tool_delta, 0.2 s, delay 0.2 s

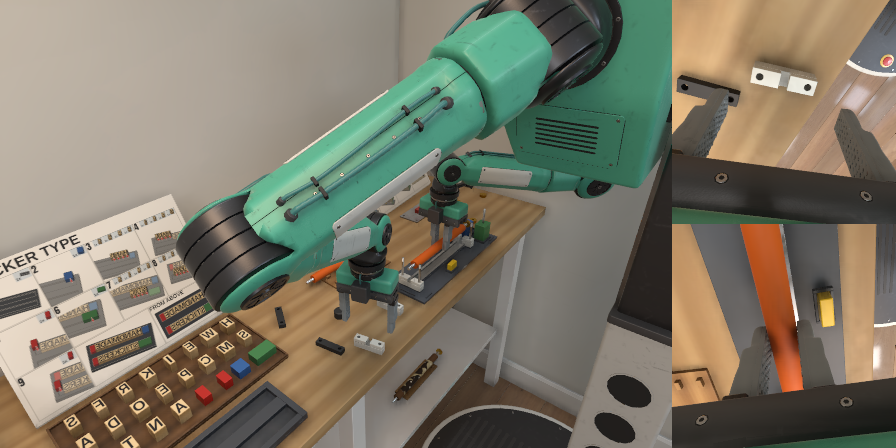R 239 620 982, 0 100 0, 73 0 -68, 21. L 36 613 693, 1 100 0, 91 -1 -42, 86. Base. Camera 694, -2 49 87, 100 5 0

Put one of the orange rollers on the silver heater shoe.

R500499509500500500489 L500500500 B500500500
